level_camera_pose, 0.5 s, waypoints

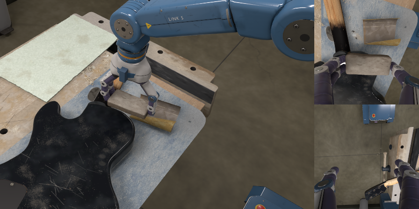R 293 523 1024, 0 100 0, -56 0 -83, 126, tips 0 -75 146, 12 74 147, -12 74 147. L -10 624 573, 0 100 1, 91 1 -41, 96, tips 0 60 146, 12 -53 147, -12 -54 147. Camera 739, 7 74 67, 100 -9 0
R573631506500600500444500417126t500500500i500500500m500500500 L498656393500600501591501459096t500500500i500500500m500500500

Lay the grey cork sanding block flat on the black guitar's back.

L483661381499600500587501451082t500490501i500508500m500508500
